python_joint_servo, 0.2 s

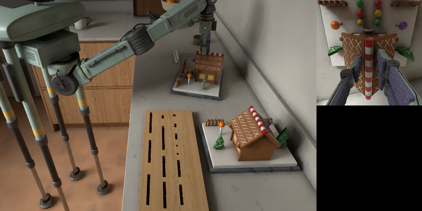R joints -27 119 -95 40 -69 107 -128, 648 487 182, 5 2 -100, -29 96 0, 26. Torso joints 620. Base. Camera 1064 -609 682, -43 69 -59, 85 53 0
arm.servo_j([-0.479, 2.076, -1.665, 0.704, -1.209, 1.860, -2.226])
arm.gripper.move(0.026)
torso.move(0.620)
base.move(0.000, 0.000, 0.000)

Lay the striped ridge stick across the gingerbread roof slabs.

arm.servo_j([-0.426, 2.114, -1.629, 0.794, -1.176, 1.873, -2.173])
arm.gripper.move(0.040)
